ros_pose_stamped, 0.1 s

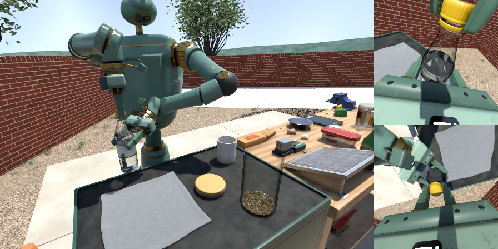R 460 143 257, -1 0 -100, 77 63 0, 30. L 473 138 152, 91 -21 -36, -22 -97 1, 60. Camera 948 513 420, -90 -27 -35, -28 96 -4
right_pose: {position: {x: 0.4603, y: 0.1435, z: 0.2574}, orientation: {x: -0.428, y: -0.904, z: 0.001, w: 0.003}}
right_gripper: {position: 0.0303}
left_pose: {position: {x: 0.4731, y: 0.1379, z: 0.1523}, orientation: {x: 0.818, y: -0.089, z: 0.564, w: 0.069}}
left_gripper: {position: 0.0602}

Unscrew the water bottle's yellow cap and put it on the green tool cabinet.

right_pose: {position: {x: 0.4619, y: 0.1424, z: 0.2584}, orientation: {x: -0.210, y: -0.978, z: 0.003, w: -0.003}}
right_gripper: {position: 0.0217}
left_pose: {position: {x: 0.4711, y: 0.1377, z: 0.1534}, orientation: {x: 0.816, y: -0.093, z: 0.567, w: 0.066}}
left_gripper: {position: 0.0552}
